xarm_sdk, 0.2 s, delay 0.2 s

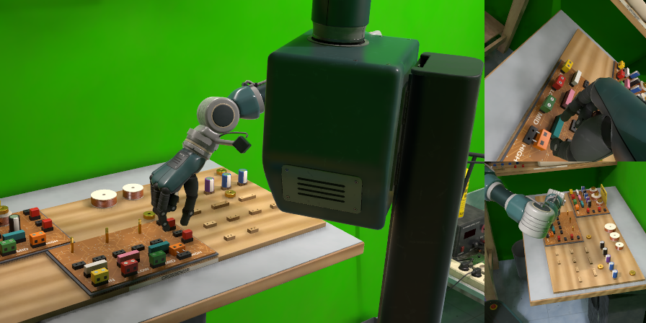R 379 -211 91, 1 0 -100, 51 86 0, 14, tips 15 26 124, 15 67 126, 6 43 74, -10 40 66, -21 39 60. Base. Camera -150 931 705, 31 -88 -36, -94 -35 4
arm.set_servo_cartesian([379.4, -211.4, 91.5, 179.8, 0.3, 149.0])
arm.set_gripper_position(123)
arm.move_thumb(14.6, 26.2, 124.5)
arm.move_index(14.9, 67.0, 125.6)
arm.move_middle(5.9, 43.2, 73.8)
arm.move_ring(-9.6, 39.8, 66.0)
arm.move_little(-20.9, 39.4, 59.7)
base.move(0.0, 0.0, 0.0)

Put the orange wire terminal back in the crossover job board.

arm.set_servo_cartesian([375.4, -217.4, 80.5, 180.2, 0.0, 150.3])
arm.set_gripper_position(126)
arm.move_thumb(14.7, 25.8, 124.5)
arm.move_index(14.7, 66.7, 125.6)
arm.move_middle(6.2, 43.4, 73.6)
arm.move_ring(-9.6, 39.7, 65.8)
arm.move_little(-21.1, 39.4, 59.4)
